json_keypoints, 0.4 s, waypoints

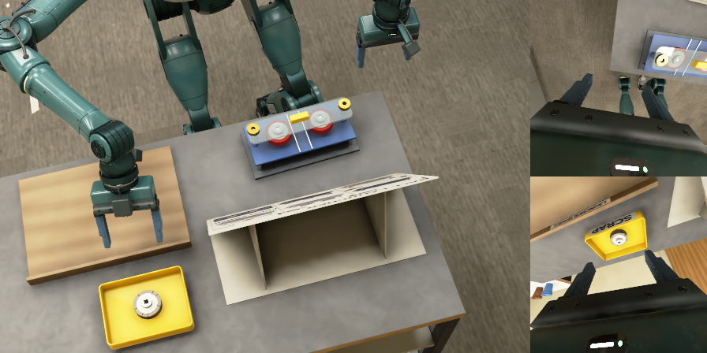R 610 -400 155, 50 -15 -86, 29 96 0, 88. L 453 202 193, -1 0 -100, -22 -98 0, 88. Base. Camera 1282 -344 1533, -44 14 -88, 38 92 -4
{"right": {"points": [550.6, -382.5, 257.4, 594.6, -452.1, 154.7, 625.9, -348.6, 154.8]}, "left": {"points": [453.4, 202.2, 312.6, 441.0, 149.1, 192.9, 464.3, 254.4, 192.3]}, "base": [0.0, 0.0, 0.000]}

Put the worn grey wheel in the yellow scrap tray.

{"right": {"points": [545.9, -380.3, 263.1, 589.5, -449.8, 160.2, 620.8, -346.2, 160.3]}, "left": {"points": [453.4, 201.8, 312.4, 441.1, 148.8, 192.6, 464.3, 254.0, 192.1]}, "base": [0.0, 0.1, 0.000]}
